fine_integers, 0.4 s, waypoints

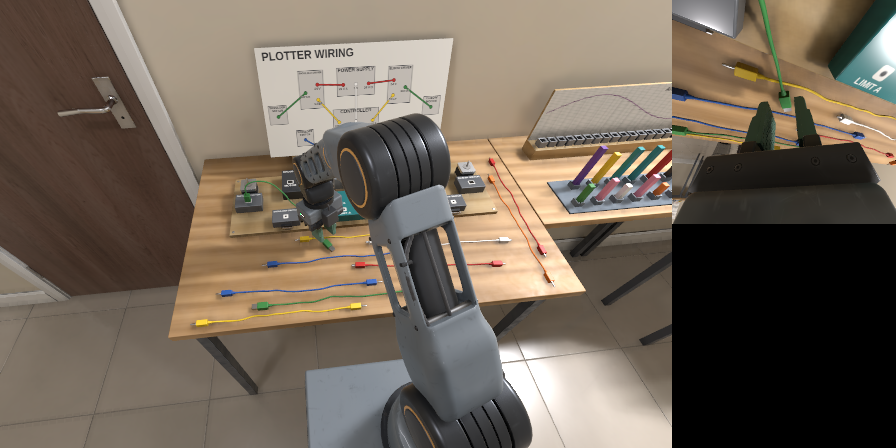R 504 133 51, -12 -7 -99, 54 -84 0, 27. Base. Head -7 52. Camera 15 158 692, 62 -7 -78, -11 -99 0
50380,13302,5052,29720,8814,-2073,2676,0,0,0,-1135,8991

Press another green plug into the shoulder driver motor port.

50372,13258,4091,29691,8878,-2069,2376,3,0,5,-1133,8991
